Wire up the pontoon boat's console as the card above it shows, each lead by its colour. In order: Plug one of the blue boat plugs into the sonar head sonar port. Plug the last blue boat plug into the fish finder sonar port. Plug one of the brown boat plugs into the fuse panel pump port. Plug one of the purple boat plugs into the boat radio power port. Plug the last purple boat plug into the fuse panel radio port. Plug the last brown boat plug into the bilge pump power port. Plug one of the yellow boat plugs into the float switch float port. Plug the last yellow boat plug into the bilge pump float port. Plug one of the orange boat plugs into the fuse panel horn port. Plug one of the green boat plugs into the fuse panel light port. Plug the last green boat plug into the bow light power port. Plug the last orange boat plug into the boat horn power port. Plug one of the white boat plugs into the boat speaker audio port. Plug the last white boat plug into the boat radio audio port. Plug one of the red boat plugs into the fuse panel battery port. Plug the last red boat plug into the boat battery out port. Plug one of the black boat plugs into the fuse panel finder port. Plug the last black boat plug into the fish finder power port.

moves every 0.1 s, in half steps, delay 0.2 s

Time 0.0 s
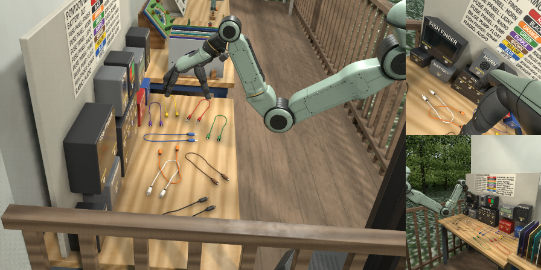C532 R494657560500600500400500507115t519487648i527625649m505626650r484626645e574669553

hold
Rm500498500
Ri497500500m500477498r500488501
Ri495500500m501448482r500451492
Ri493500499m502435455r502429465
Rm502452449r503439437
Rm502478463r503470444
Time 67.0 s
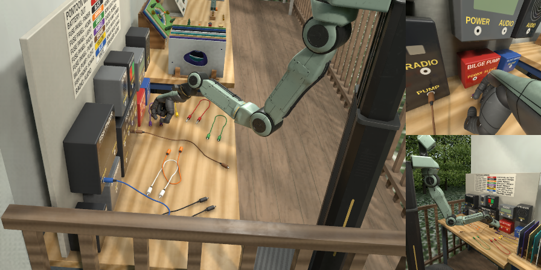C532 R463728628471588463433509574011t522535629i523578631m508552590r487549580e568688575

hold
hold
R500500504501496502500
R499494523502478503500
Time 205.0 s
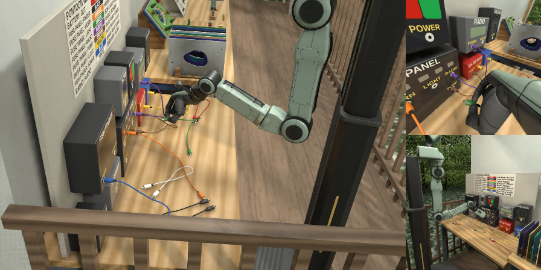C532 R474707595456587477473512596000t522541628i525567631m508554576r486552567e589678553

R434508485496530500500
R452504493498520501500
R475502496498510501500
R493500499
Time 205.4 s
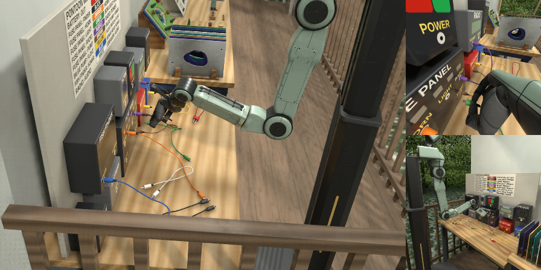C532 R458709591450586487502516599000t522541628i525567631m508554576r486552567e573678556

R500500500
hold
hold
hold
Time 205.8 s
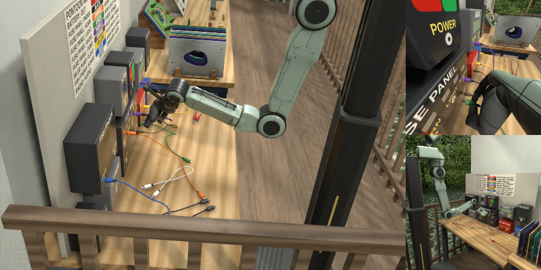C532 R454709590449585488506517598000t522541628i525567631m508554576r486552567e569677556

hold
hold
hold
hold
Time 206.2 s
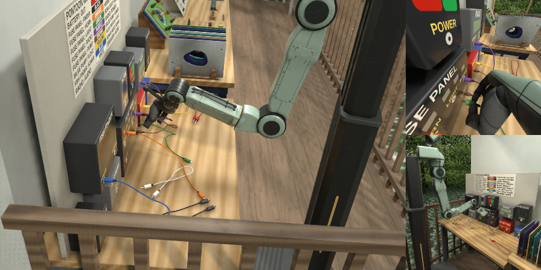C532 R454710590449585488506517598000t522541628i525567631m508554576r486552567e569677556

R492500498499500498500
R485498497
R480498497501500497500
R481498499500500496500
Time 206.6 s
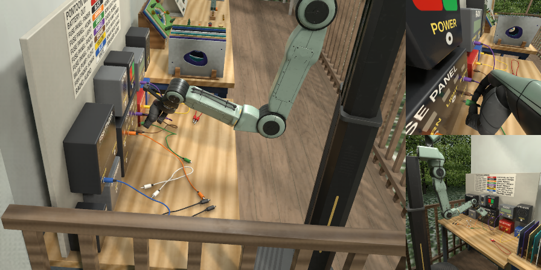C532 R454710590450586488506517598000t522541628i525567631m508554576r486552567e568677556

R484498500
R487498501
R491500500
R493500499
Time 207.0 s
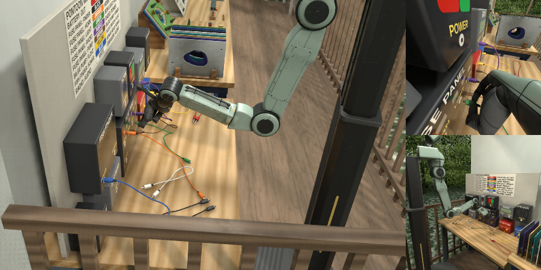C532 R450709590452587488506517598000t522541628i525567631m508554576r486552567e563676557

R493500499
R494500501
R491500500
R491500500
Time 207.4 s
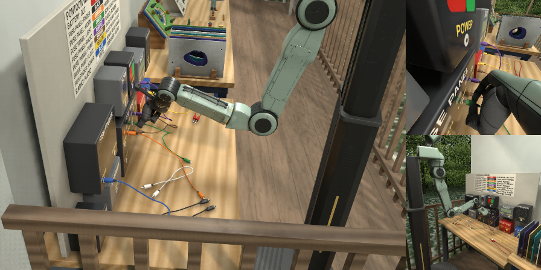C532 R448709590452587488506517598000t522541628i525567631m508554576r486552567e561675557

R493500499
hold
hold
hold
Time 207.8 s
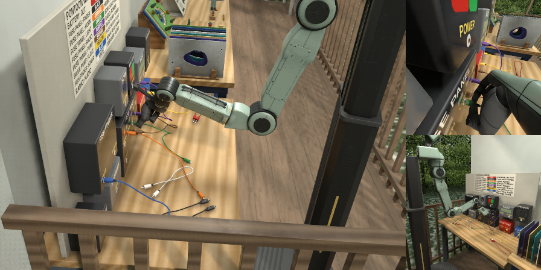C532 R447710590452587488507517598000t521542628i525567631m508554576r486552567e560675557

R495498499500502500500t502514494i502486492m500500501r500500501
Rt503519490i504481488
R490498499500502500500t503520490
R487498498t504520490i505480487r500500499
R485498497m500500499
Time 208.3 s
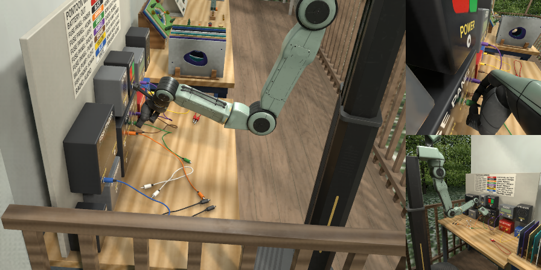C532 R447709590452587488507518598000t521542628i524568631m508554576r486552568e560675557

R483498498
R481498499
R484498500
hold
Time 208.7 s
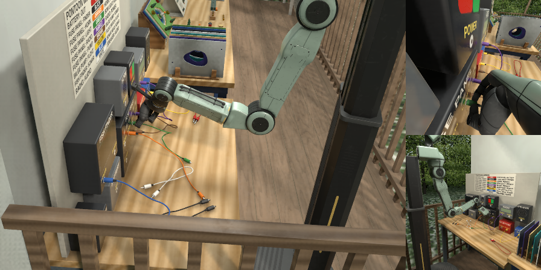C532 R446709590452587489508518598000t520543628i524568631m508554576r486552567e558675557

R486498499
hold
hold
hold
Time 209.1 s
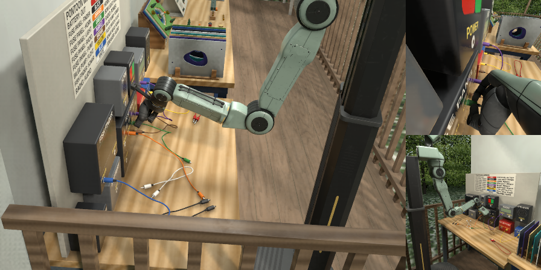C532 R445709590452587489508518598000t520543628i524568631m508554575r486552567e557675557

R493498499
R497498499t504514493i503484490
R499498498502500499500t501505498i501494497
Rt499500500i499500500
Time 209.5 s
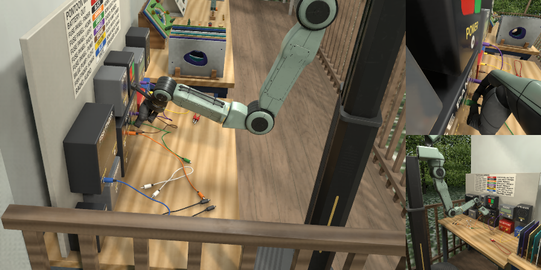C532 R445709590451587489508518598000t520543628i524568631m508554575r486552567e558675557

R495498499500500500500t499499500i499501500
Rt500499500i500501500
Rt500498500i500501500
Rt500496499i499503499
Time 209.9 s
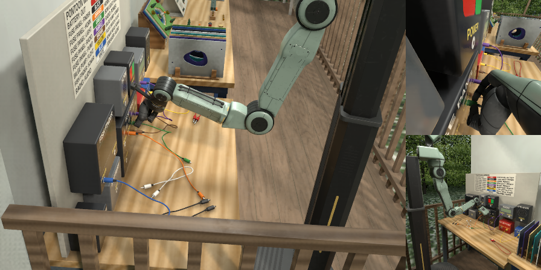C532 R445709590452587489509517598001t520542628i524570632m508554575r486552567e558675557

Rt501493500i499508499m500499504r500499503
Ri498510498m500498508r500499506
Rt502497501i499506500m500498509r500499507
R504498500i500501500m500499509r500499507
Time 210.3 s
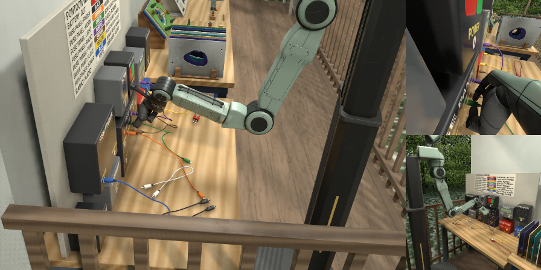C532 R445709590452587489509517598006t520538628i524573631m508554576r486551568e557675557

R525490500m500500506r500499506
R546480499500498500500m500501504r500498505
R549480502501486502500
R546484504503472501500
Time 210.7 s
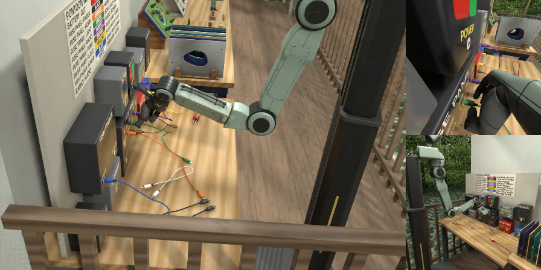C532 R449707589452587489508517598011t522535629i523578631m508552588r486549577e560675557

R540490502502458499500m500500501
R534494499503448501500
R531498498504444502500
R531502498504444502500
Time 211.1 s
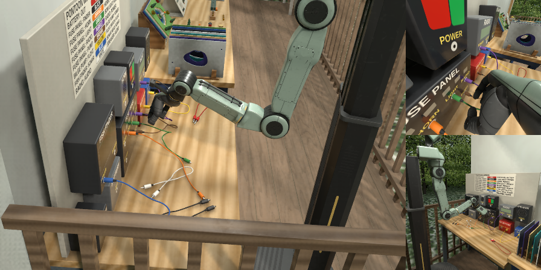C532 R459704589456587478483516597011t522535629i523578631m508553589r486548579e572678557

R530506497504446502500
R529510495504446502500
R527512494501446502500
R524514493501446502500
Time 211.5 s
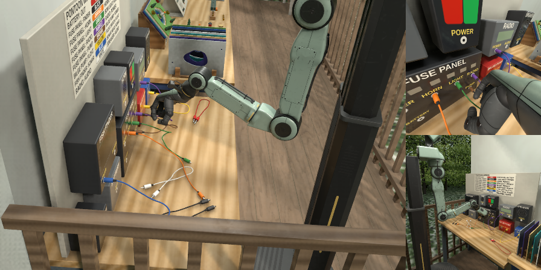C532 R466705588467587464444512582011t522535629i523578631m508552590r486548579e581678556

R524516493502444503500
R526518492502442503500
R525518491502444503500
R524518489500444504500
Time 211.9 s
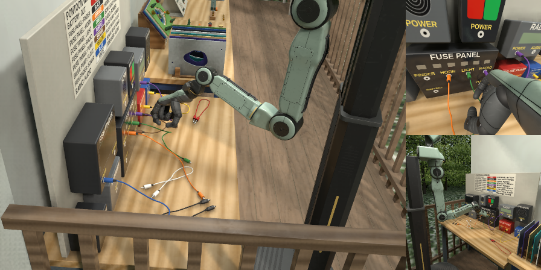C532 R472708586483588455414510551011t522535629i523578631m508552590r486548579e582678556

R524522489499442503500
R524522489499442503500
R523522487499442503500
R520522486499442503500
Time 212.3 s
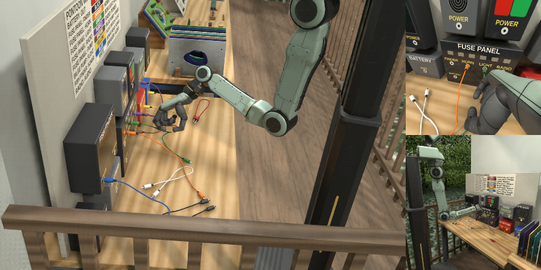C532 R479713583501588452401506509011t522535629i523578631m508552590r486548579e577678560

R517524486499442503500
R517526486499442503500
R516526488498442501500
R514528488498444501500
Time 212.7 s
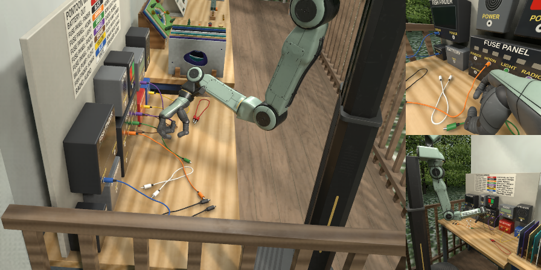C532 R484718580519588456406503465011t522535629i523578631m508552590r486548579e569676567

R508530491498450501500
R505532493498460501500
R502524496498474501500
R502514499500488500500
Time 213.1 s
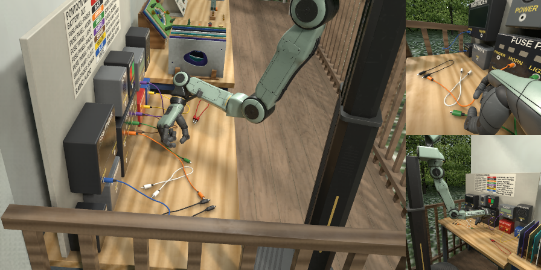C532 R487725578534588465428500431011t522535629i523578631m508552590r486548579e559673573

R500504500500496500500
hold
hold
R511516496502506499500
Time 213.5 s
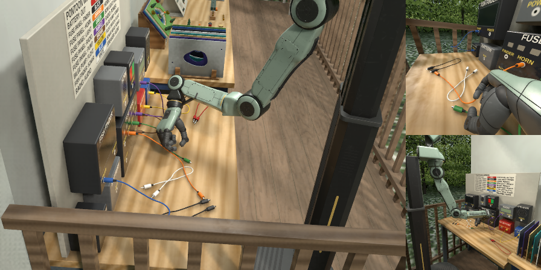C532 R488727578537587468435500424011t522535629i523578631m508552590r486548579e554671575

R521530493502510499500
R526534492500512500500
R525532495501510502500
R516530496501506502500
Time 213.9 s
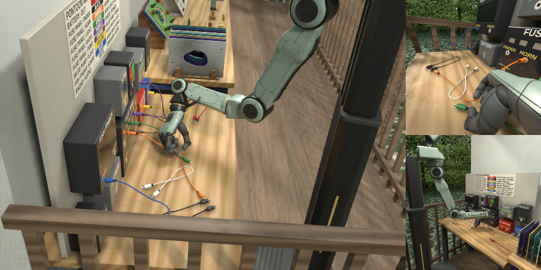C532 R490731577536587467432501427011t522535629i523578631m508552590r486548579e557673573

R509526495
R502518496
R501510497
R501504493
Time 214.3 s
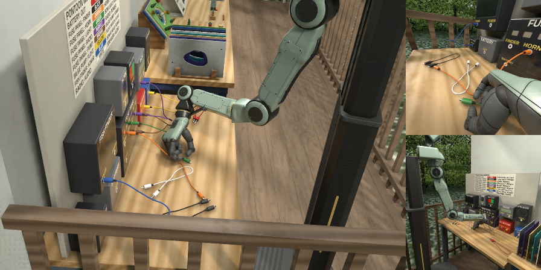C532 R494738575534588465428500430011t522535629i523578631m508553590r486548579e562674571

R500502488
R503502489
R507502492
R509500492
